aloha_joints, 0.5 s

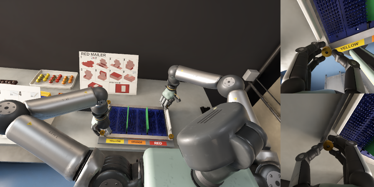R joints 113 2 -130 65 -65 40 32, 628 -67 44, -7 0 -100, -51 86 3, 24, tips 0 -19 145, 23 11 146, 0 22 148, -23 11 146. L joints 138 66 -136 134 -75 8 -145, 397 331 47, 6 0 -100, -46 -89 -3, 26, tips 0 21 145, 23 -13 145, 0 -23 147, -23 -11 145. Torso joints 671. Base. Camera -83 214 806, 73 -9 -68, -2 -99 11
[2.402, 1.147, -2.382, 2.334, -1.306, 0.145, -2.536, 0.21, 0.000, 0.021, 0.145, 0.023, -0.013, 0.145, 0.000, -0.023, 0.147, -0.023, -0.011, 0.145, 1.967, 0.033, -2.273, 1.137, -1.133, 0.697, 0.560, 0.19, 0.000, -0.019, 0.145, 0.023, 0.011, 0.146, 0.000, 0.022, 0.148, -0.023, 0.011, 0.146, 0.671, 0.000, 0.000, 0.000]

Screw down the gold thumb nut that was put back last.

[2.388, 1.161, -2.345, 2.331, -1.334, 0.152, -1.687, 0.29, 0.000, 0.028, 0.144, 0.023, -0.023, 0.146, 0.000, -0.027, 0.146, -0.023, -0.024, 0.146, 1.969, 0.033, -2.273, 1.137, -1.134, 0.698, 0.559, 0.07, 0.000, -0.017, 0.144, 0.023, 0.013, 0.146, 0.000, 0.015, 0.146, -0.023, 0.012, 0.146, 0.670, 0.000, 0.000, 0.000]
